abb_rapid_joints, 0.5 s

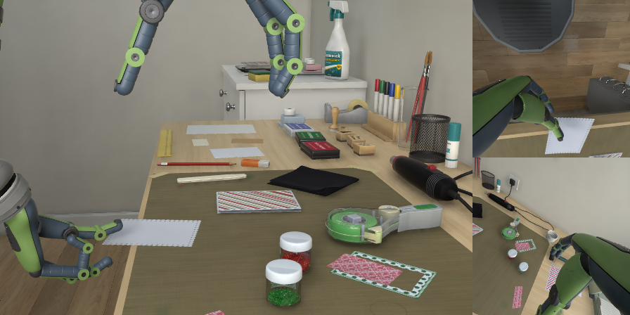R joints -18 9 7 118 123 -38 -119, 550 -122 253, 0 0 -100, 100 0 0, 118, tips 15 -28 141, 23 110 144, 6 110 144. L joints -44 49 0 143 -98 49 -7, 416 105 0, 81 49 -31, 27 16 95, 22, tips 16 -14 146, 15 -67 144, 6 -35 81. Torso joints 355. Camera 538 -588 303, 9 96 -25, 100 -9 0
T_ROB_R: MoveAbsJ [-18.5,8.9,6.9,118.3,122.6,-38.1,-119.3], vmax, fine, tool0;
T_ROB_R: g_MoveTo 118.1;
T_ROB_R: Set_thumb [15.1,-27.7,140.8];
T_ROB_R: Set_index [23.2,110.2,143.8];
T_ROB_R: Set_middle [6.2,110.4,143.8];
T_ROB_L: MoveAbsJ [-43.6,49.1,0.2,142.7,-98.0,48.7,-7.4], vmax, fine, tool0;
T_ROB_L: g_MoveTo 22.1;
T_ROB_L: Set_thumb [15.7,-13.9,146.5];
T_ROB_L: Set_index [15.2,-67.1,143.8];
T_ROB_L: Set_middle [6.0,-35.0,80.6];
Set_torso [355.4];

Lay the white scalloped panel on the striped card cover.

T_ROB_L: g_MoveTo 8.8;
T_ROB_L: Set_thumb [14.8,-21.7,146.6];
T_ROB_L: Set_index [15.3,-57.2,143.8];
T_ROB_L: Set_middle [6.4,-33.7,81.0];
